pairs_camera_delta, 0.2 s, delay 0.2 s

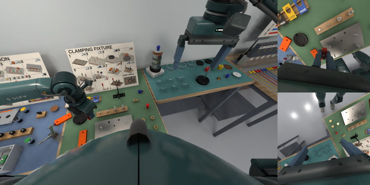R 176 -87 319, 0 64 77, -100 0 0, 110. L -230 105 480, 0 64 77, 90 34 -28, 15. Base. Head 0 50. Camera 1430, 0 -64 -77

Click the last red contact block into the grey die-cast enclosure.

R: position x=+0 y=+0 z=+0 | L: position x=-89 y=+25 z=-30 rotation rx=-0.3 ry=-11.9 rz=-14.4 grip=-15 | base forward=+0 left=+0 turn_left=+0.0 | head pan=-0.1 tilt=-0.1
